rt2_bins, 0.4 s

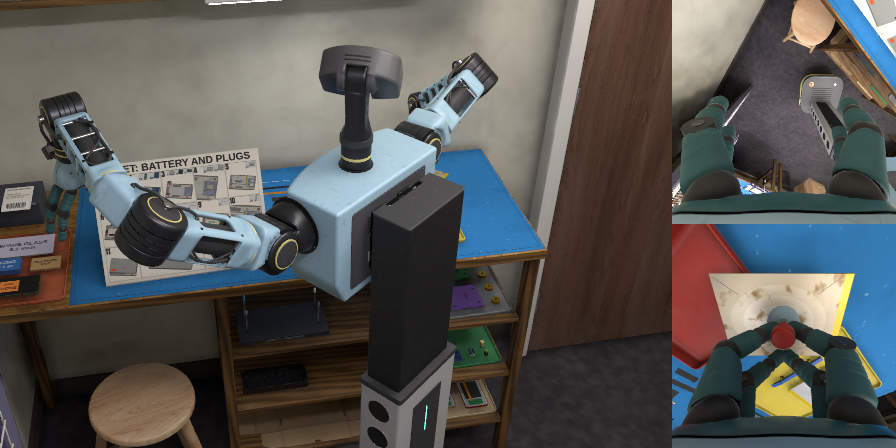R 309 -621 926, 0 1 -100, -99 -17 0, 5, tips 18 -11 130, 19 10 130, -19 4 131, -19 -6 131. L 387 408 1290, 0 0 -100, 0 -100 0, 112, tips 19 66 131, 19 -66 131, -19 -66 131, -19 66 131. Base. Camera -822 1114 2227, 52 -62 -59, -77 -64 1

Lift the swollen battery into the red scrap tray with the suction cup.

0 154 132 127 128 129 162 255 128 128 128 128 128 128 128 128 128 128 128 128 128 128 128 128 128 128 0 128 128 128 128 128 128 128 128 128 128 128 128 128 128 128
